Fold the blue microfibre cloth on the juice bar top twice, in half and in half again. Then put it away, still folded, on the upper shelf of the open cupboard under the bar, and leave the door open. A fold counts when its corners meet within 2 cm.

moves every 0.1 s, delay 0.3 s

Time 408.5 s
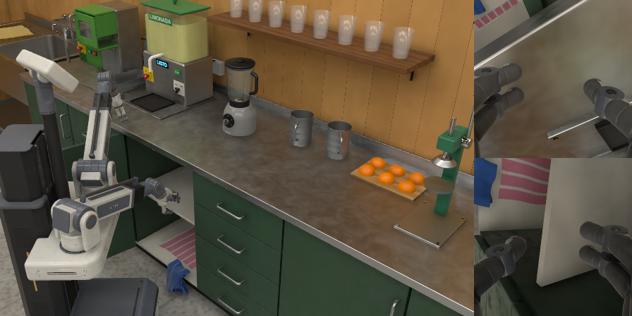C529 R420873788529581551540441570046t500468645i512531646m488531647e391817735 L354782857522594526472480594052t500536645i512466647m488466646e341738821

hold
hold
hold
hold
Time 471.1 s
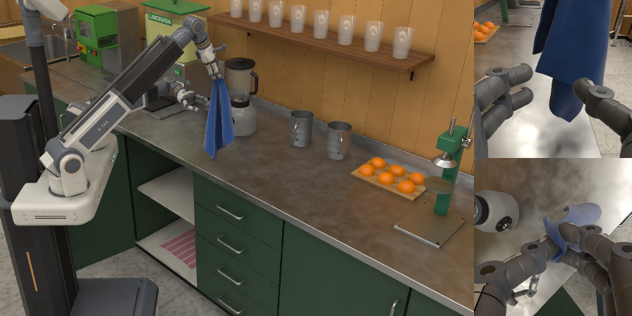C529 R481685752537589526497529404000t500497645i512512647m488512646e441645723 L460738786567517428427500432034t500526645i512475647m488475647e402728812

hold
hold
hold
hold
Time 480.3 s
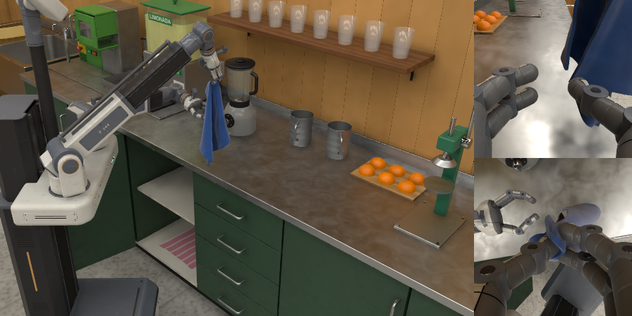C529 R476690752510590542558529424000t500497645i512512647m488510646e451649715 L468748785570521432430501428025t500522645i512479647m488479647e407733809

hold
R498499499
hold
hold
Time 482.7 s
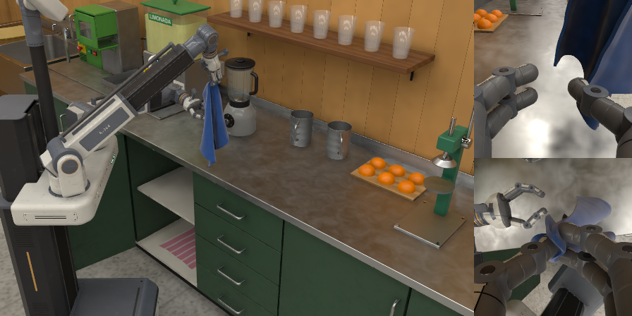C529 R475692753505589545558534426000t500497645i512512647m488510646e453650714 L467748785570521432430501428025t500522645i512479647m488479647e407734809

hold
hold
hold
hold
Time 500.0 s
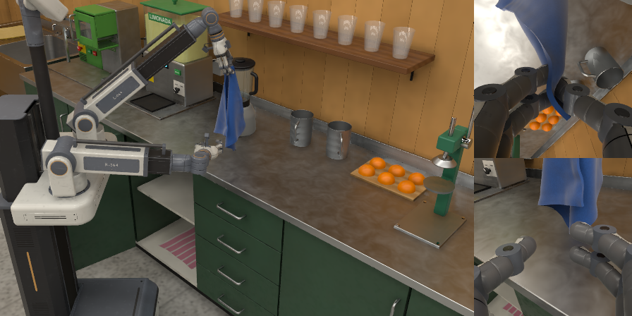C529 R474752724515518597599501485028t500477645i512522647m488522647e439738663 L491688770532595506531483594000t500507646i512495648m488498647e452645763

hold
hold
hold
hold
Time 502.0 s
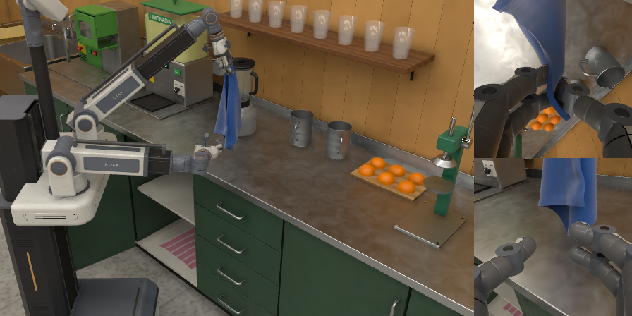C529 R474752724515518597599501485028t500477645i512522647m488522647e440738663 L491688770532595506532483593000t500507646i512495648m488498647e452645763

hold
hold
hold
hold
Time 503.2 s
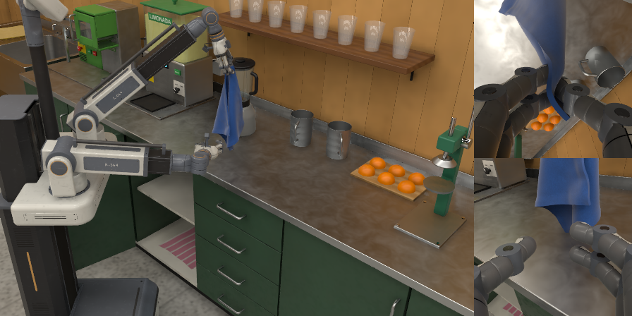C529 R474752724515518597599501485028t500477645i512522647m488522647e440738663 L491688770532595506532483593000t500507646i512495648m488498647e452645763

hold
hold
hold
hold
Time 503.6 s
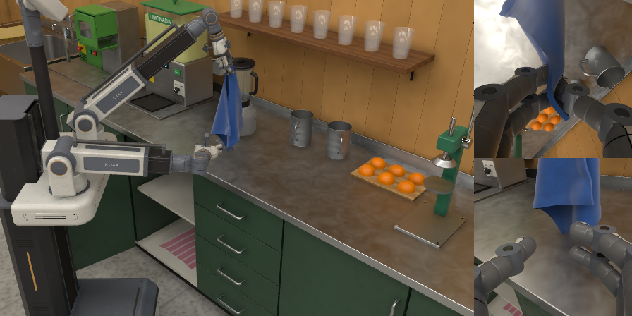C529 R474752724515518597599501485028t500477645i512522647m488522647e440738663 L491688770532595506532483593000t500507646i512495648m488498647e452645763

hold
hold
hold
hold
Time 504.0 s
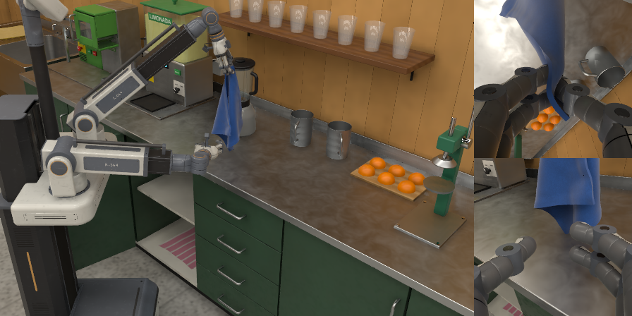C529 R474752724515518597599501485028t500477645i512522647m488522647e439738663 L491688770532595506532483593000t500507646i512495648m488498647e452645763

hold
hold
hold
hold
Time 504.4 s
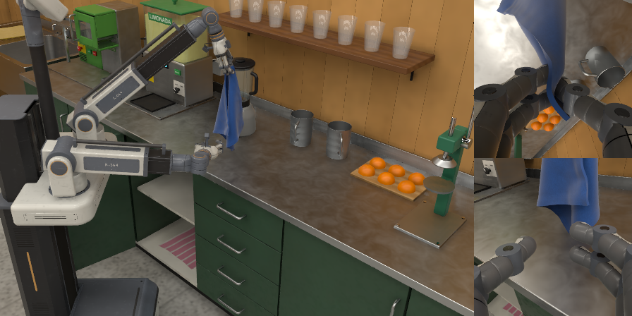C529 R474752724515518597599501485028t500477645i512522647m488522647e439738663 L491688770532595506532483593000t500507646i512495648m488498647e452645763

hold
hold
hold
hold
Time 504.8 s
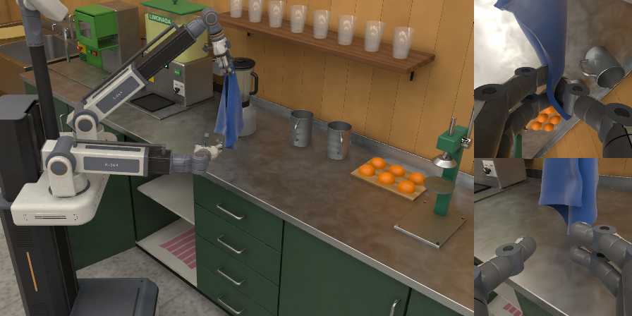C529 R474752724515518597599501485028t500477645i512522647m488522647e439738663 L491688770532595506532483593000t500507646i512495648m488498647e452645763

hold
hold
hold
hold
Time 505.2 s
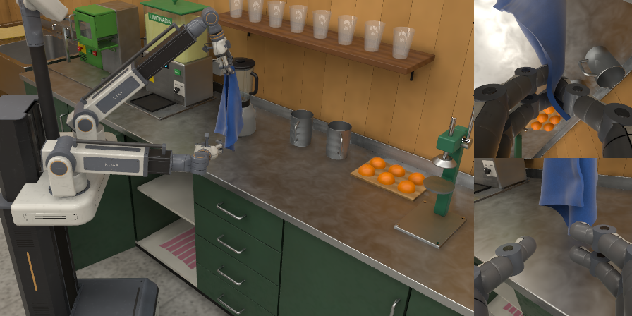C529 R474752724515518597599501485028t500477645i512522647m488522647e439738663 L491688770532595506532483593000t500507646i512495648m488498647e452645763

hold
hold
hold
hold
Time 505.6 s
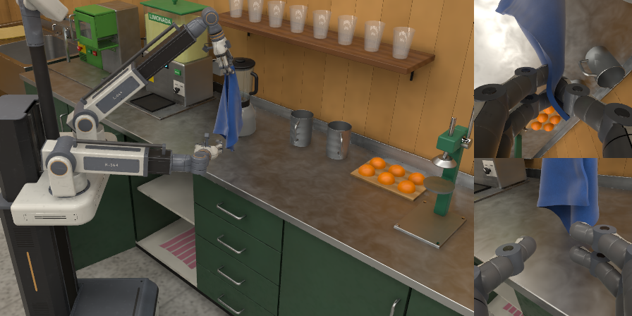C529 R474752724515518597599501485028t500477645i512522647m488522647e440738663 L491688770532595506532483593000t500507646i512495648m488498647e452645763

hold
hold
hold
hold
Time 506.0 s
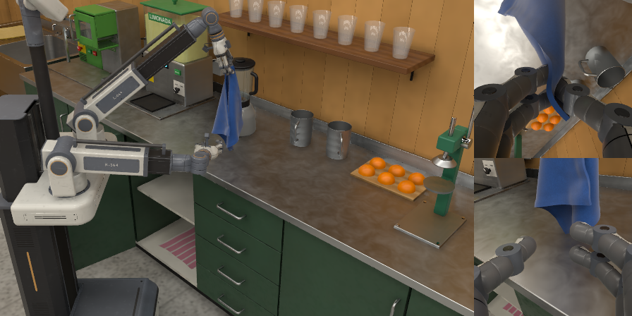C529 R474752724515518597599501485028t500477645i512522647m488522647e440738663 L491688770532595506532483593000t500507646i512495648m488498647e452645763

hold
hold
hold
R501498502501496500500t500501500i500499500m500499500 L497498500
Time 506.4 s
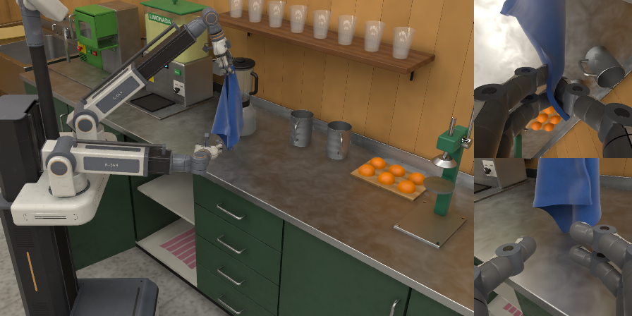C529 R474752724515518597599501485028t500477645i512522647m488522647e440738663 L491688770532595506532483593000t500507646i512495648m488498647e452645763

R504497505501492499500t500503499i500497499m500498499 L495498500
R507497508500489499500t500500501i500499500m500499500 L493499500
R508496510500488500500t500503499i500497499m500497499 L490499500
R508495511500487500500t500500501i500500501m500500501 L487498500
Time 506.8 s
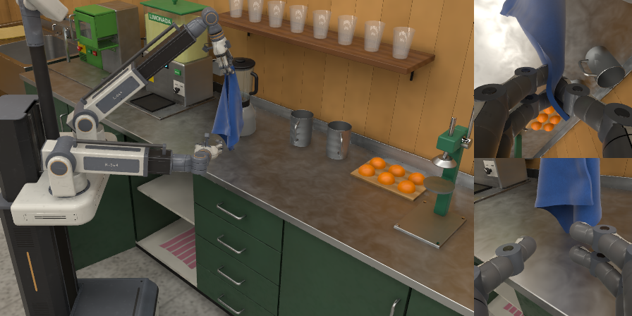C529 R474752725511517598599501489028t500477645i512522647m488522647e444738663 L491688770532595506532483593000t500507646i512495648m488498647e451645763

R508495510500486500500 L485498500
R508495510500486500500t500499500 L484498500
R509496510500486499500 L484499500
R508496511500486499500 L484499500
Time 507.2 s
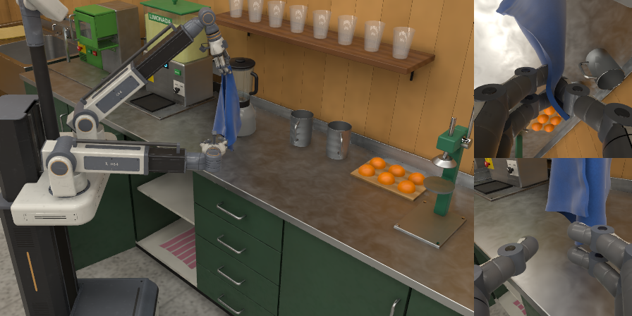C529 R477751729493517598600500507024t500479645i512520646m488520646e458737667 L487688770532594506532483593000t500507646i512495648m488498647e447645763

R508496511500486500500 L484498500
R508496510500487500500 L486498500
R507496510500488500500 L488498500
R506496509500489500500 L492499500
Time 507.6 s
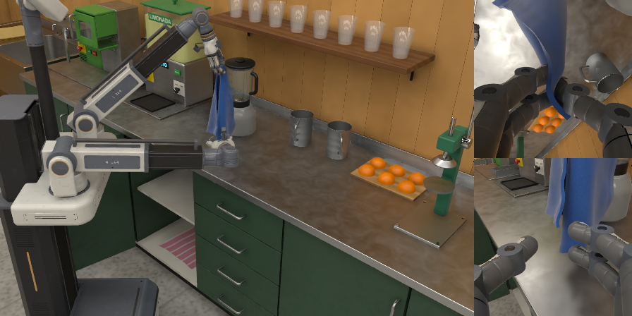C529 R480749733475517595597500525026t500478645i512521647m488521647e470736671 L481688770532594506532483593000t500507646i512495648m488498647e442646763

R505496507500491500500 L494499500
R503497504501494499500
R501497503501496499500 L498498500
R500498502500498500500
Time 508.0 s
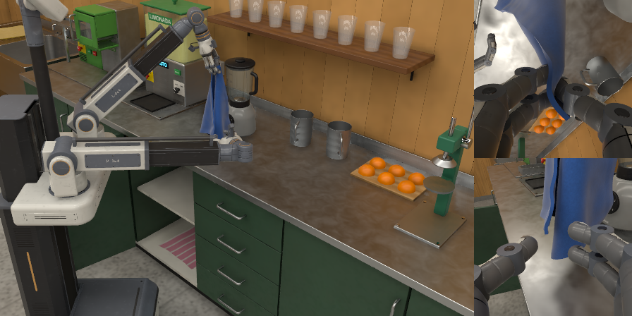C529 R484748737459517589591500542026t500478645i512521647m488521647e484735678 L477688771532594506532483593000t500507646i512495648m488498647e438646763

hold
hold
hold
hold
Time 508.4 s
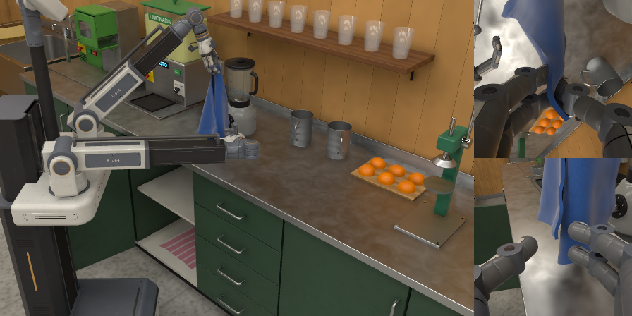C529 R485748739453517586588499548026t500478645i512521647m488521647e488735681 L476688771532595506532483593000t500507646i512495648m488498647e438646763

hold
hold
hold
hold
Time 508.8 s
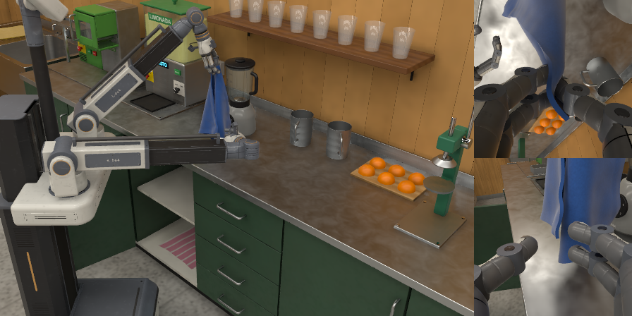C529 R485748739453517586588500548026t500478645i512521647m488521647e488735681 L476688771532595506532483593000t500507646i512495648m488498647e438646763

hold
hold
hold
hold
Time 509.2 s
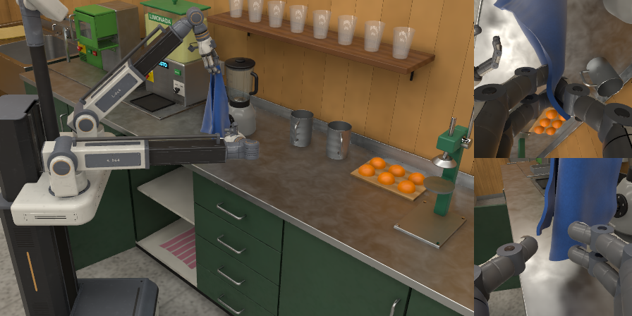C529 R485748739453517586588500548026t500478645i512521647m488521647e488735681 L476688771532595506532483593000t500507646i512495648m488498647e438646763

hold
hold
hold
hold
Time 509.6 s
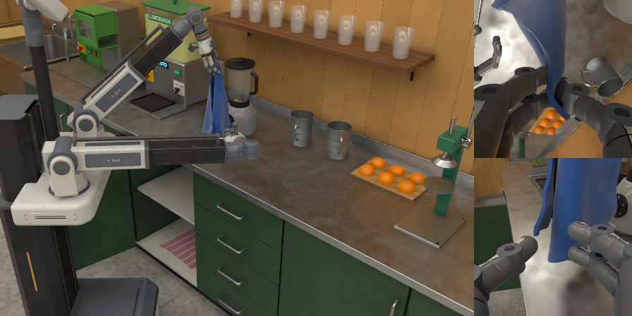C529 R485748739453517586588500548026t500478645i512521647m488521647e488735681 L476688771532595506532483593000t500507646i512495648m488498647e438646763

hold
hold
hold
hold
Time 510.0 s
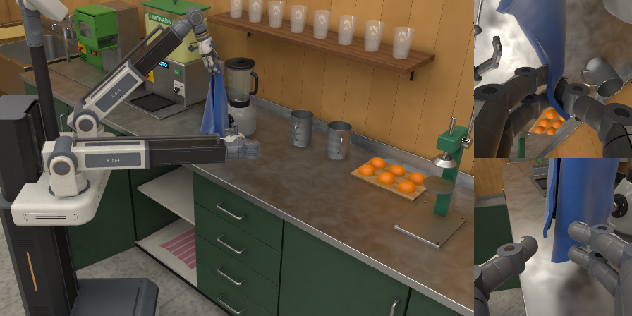C529 R485748739453517586588500548026t500478645i512521647m488521647e488735681 L476688771532595506532483593000t500507646i512495648m488498647e438646763

hold
hold
hold
hold
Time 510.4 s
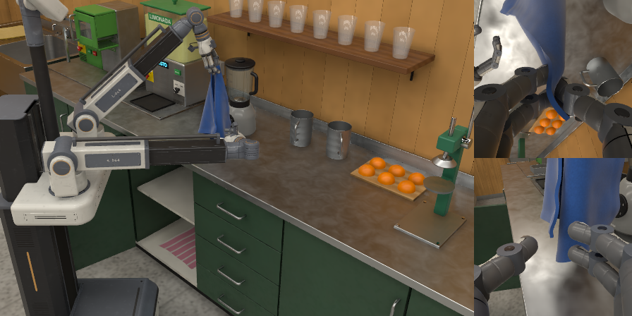C529 R485748739453517586588500548026t500478645i512521647m488521647e488735681 L476688771532595506532483593000t500507646i512495648m488498647e438646763

hold
hold
hold
hold
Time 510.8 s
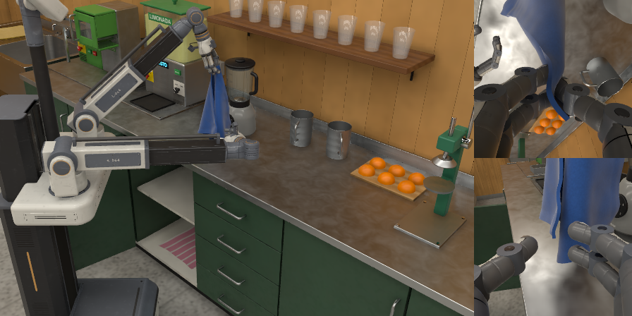C529 R485748739453517586588500548026t500478645i512521647m488521647e488735681 L476688771532595506532483593000t500507646i512495648m488498647e438646763

hold
hold
hold
hold
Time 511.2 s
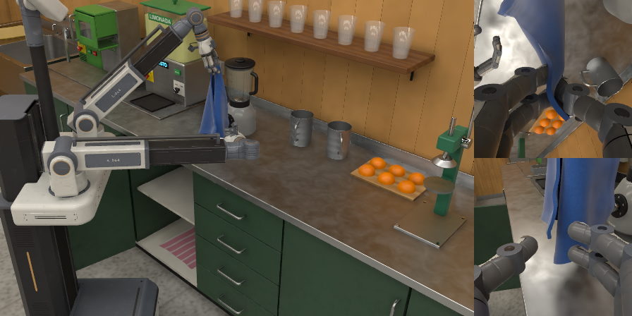C529 R485748739453517586588500548026t500478645i512521647m488521647e488735681 L476688771532595506532483593000t500507646i512495648m488498647e438646763

R494500507
R490501514
R487501519
R487501519
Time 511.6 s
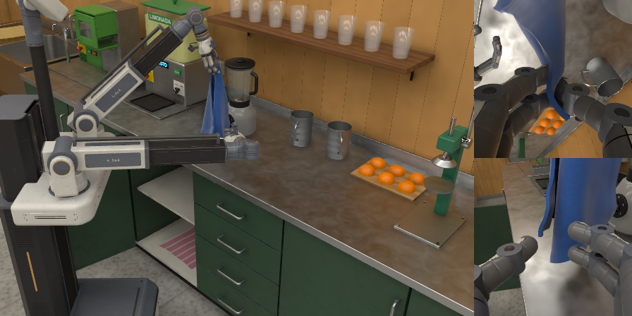C529 R485748739453517586588500548026t500478645i512521647m488521647e488735682 L476688771532595506532483593000t500507646i512495648m488498647e438646763

R486502519
R487502518
R488502517
R489501514
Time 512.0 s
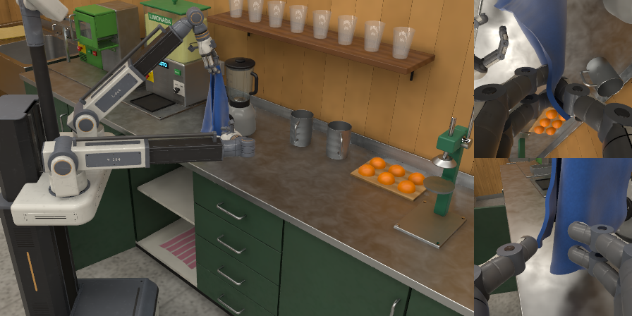C529 R480749746453517586588500548026t500478645i512521647m488521647e484736687 L476688771532595506532483593000t500507646i512495648m488498647e438646763

R493500508
hold
R499499500
hold
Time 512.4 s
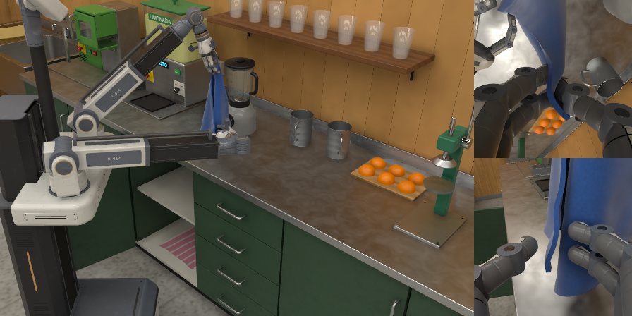C529 R475750754453517586588500548026t500478645i512521647m488521647e479737694 L476688771532595506532483593000t500507646i512495648m488498647e438646763

hold
hold
hold
hold
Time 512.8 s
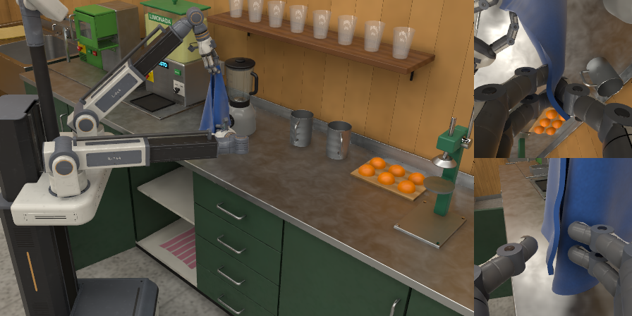C529 R475750754453517586588500548026t500478645i512521647m488521647e479737694 L476688771532595506532483593000t500507646i512495648m488498647e438646763

hold
hold
hold
hold
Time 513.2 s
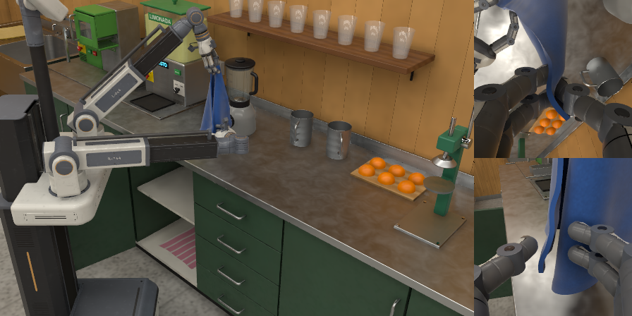C529 R475750754453517586588500548026t500478645i512521647m488521647e479737694 L476688771532595506532483593000t500507646i512495648m488498647e438646763

hold
hold
hold
hold
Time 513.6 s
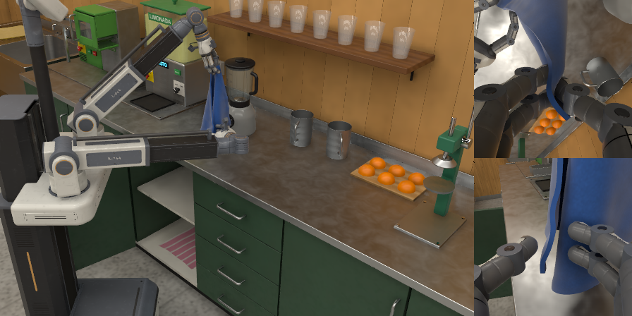C529 R475750754453517586588500548026t500478645i512521647m488521647e479737694 L476688771532595506532483593000t500507646i512495648m488498647e438646763

hold
hold
hold
hold
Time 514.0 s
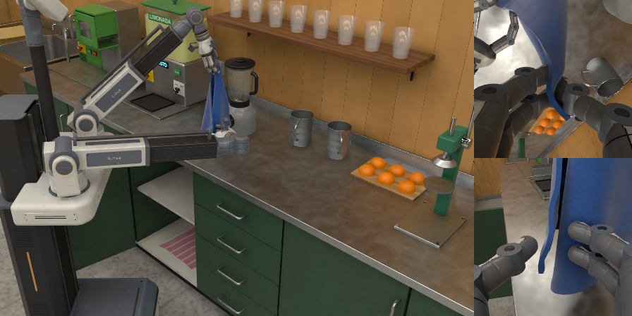C529 R475750754453517586588500548026t500478645i512521647m488521647e479737694 L476688771532595506532483593000t500507646i512495648m488498647e438646763

hold
hold
hold
hold
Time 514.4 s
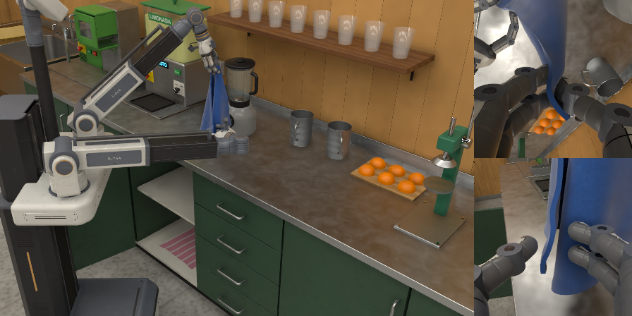C529 R475750754453517586588500548026t500478645i512521647m488521647e479737694 L476688771532595506532483593000t500507646i512495648m488498647e438646763

hold
hold
hold
hold
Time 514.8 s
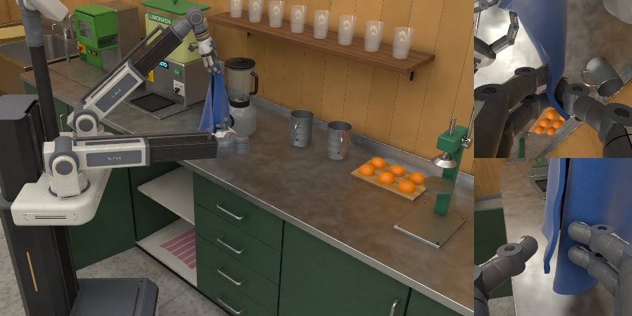C529 R475750754453517586588500548026t500478645i512521647m488521647e479737694 L476688771532595506532483593000t500507646i512495648m488498647e438646763

R496500502t500504500i500495499m500495499
R494501505
R495500504m500496500
Rt500502499i500497499m500497499
Rt500508497i500493498m500494498
Rt500502500i500499500m500498500
Rt500505499i500496499m500496499
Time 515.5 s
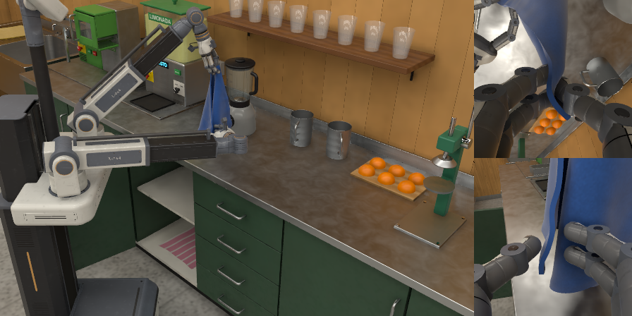C529 R474751756453517586588500548018t500482645i512517646m488517647e478738695 L476688771532595506532483593000t500507646i512495648m488498647e438646763

Rt500509497i500493498m500492498
Rt500518492i500486495m500486494
Rt500517492i500487495m500486495
Rt500513494i500489496m500488496
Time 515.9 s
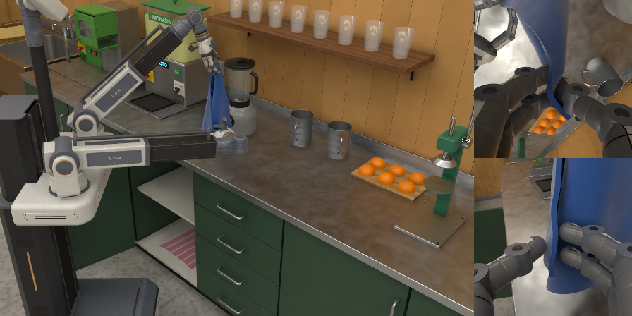C529 R474751756453517586588500548009t500486644i512513645m488513646e478738695 L476688771532595506532483593000t500507646i512495648m488498647e438646763

Rt500513494
Ri500489495m500488495
Rt500514493i500488495
Rm500488494
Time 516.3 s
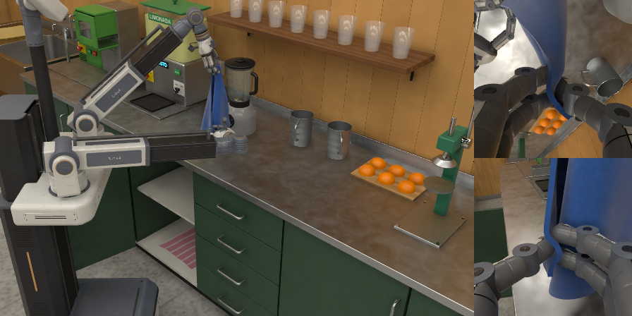C529 R474751756453517586588500548000t500493642i512508644m488507644e478738695 L476688771532595506532483593000t500507646i512495648m488498647e438646763

Rt500514493
hold
hold
Rt500515492m500487494
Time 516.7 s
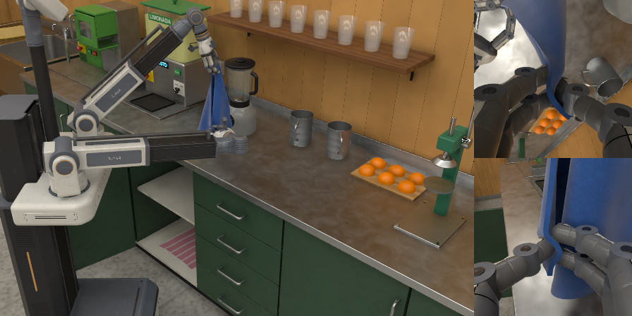C529 R474751756453517586588500548000t500493642i512507644m488507645e478738695 L476688771532595506532483593000t500507646i512495648m488498647e438646763

hold
hold
hold
hold
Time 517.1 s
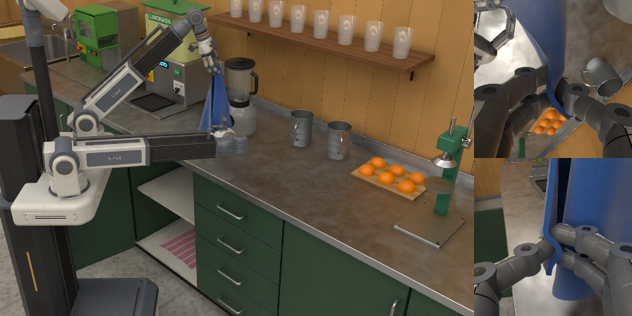C529 R474751756453517586588500548000t500493642i512507644m488507645e478738695 L476688771532595506532483593000t500507646i512495648m488498647e438646763

Ri500487494
hold
hold
hold
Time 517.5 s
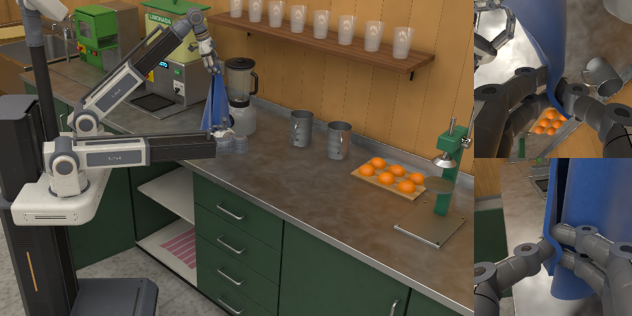C529 R474751756453517586588500548000t500493642i512507645m488507645e478738695 L476688771532595506532483593000t500507646i512495648m488498647e438646763

hold
hold
hold
hold
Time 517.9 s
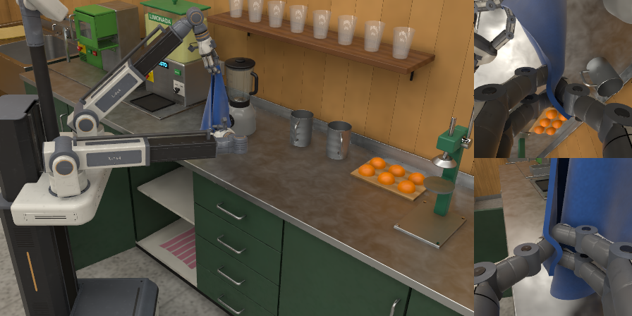C529 R474751756453517586588500548000t500493642i512507644m488507645e478738695 L476688771532595506532483593000t500507646i512495648m488498647e438646763

hold
hold
hold
R499498497499500499500 L498499499499497500500
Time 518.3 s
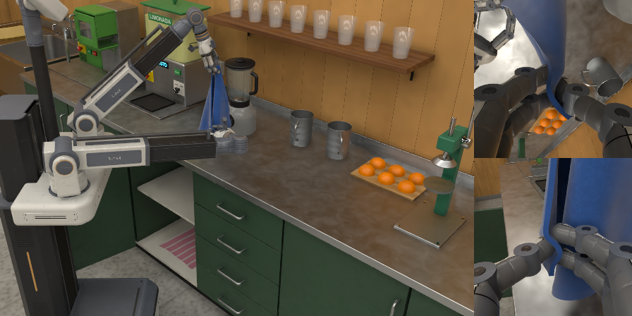C529 R474751756453517586588500548000t500493642i512507644m488507645e478738695 L476688771532595506532483593000t500507646i512495648m488498647e438646763

R500497494498500498500 L497499498497492499500
R501495489497500496500 L497499497495484499500
R502494485495501495500 L496500497492478498500
R503492481494502494500 L496500496490473498500
R504491479493502493500 L495501496489469497500
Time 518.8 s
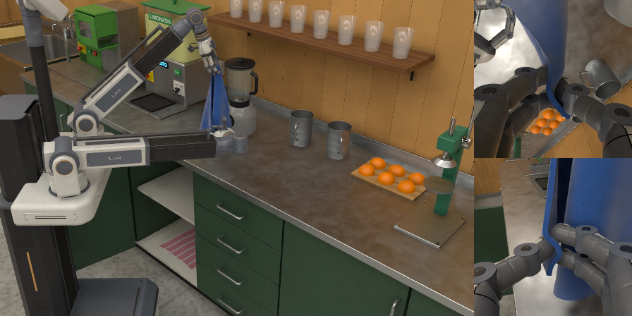C529 R474751754453520586588499548000t500493642i512507644m488507645e478735694 L476688770532594506524486596000t500507646i512495648m488498647e437646763

R505490477492501492500 L495501495488466497500
R505489476491501492500 L494501494488465497500
R505489478491501492500 L494501494488467498500
R506489479491501492500 L494502495489469498500
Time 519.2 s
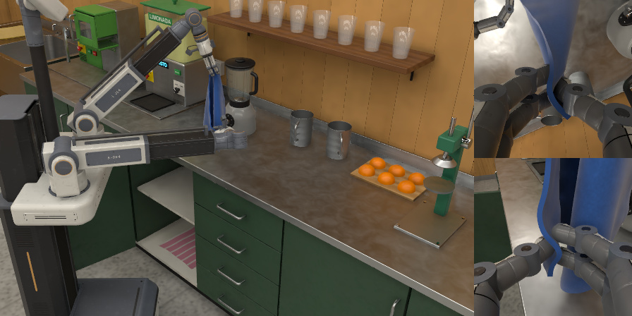C529 R476748747457530585589496546000t500493642i512507644m488507645e477729689 L475689769533594506488498599000t500507646i512496648m488498647e436647762

R507489480491501492500 L494503495490471498500
R508489480491501492500 L493503495490472498500
R510487480491500492500i500488495 L492503495490472498500
R512485481490499491500 L492504494491472498500
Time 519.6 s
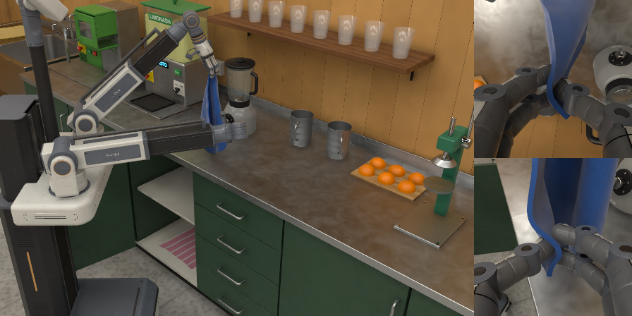C529 R479744736464547580588491546000t500494642i512507644m488507645e476715682 L473690767533594506439516578000t500507646i512496648m488498647e433649759

R513485481489499491500 L492505494491473499500
R514484481488499491500 L491506494491473499500
R514483481488499491500 L490507493492473498500
R513483481488499492500 L490507493493474498500
